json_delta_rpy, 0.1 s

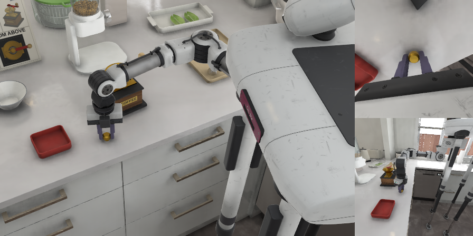R 446 497 21, 0 0 -100, -4 -100 0, 27. Camera -622 502 1116, 71 -16 -69, -18 -98 5

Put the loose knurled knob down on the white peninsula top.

{"arm": {"grip": 0.37}}
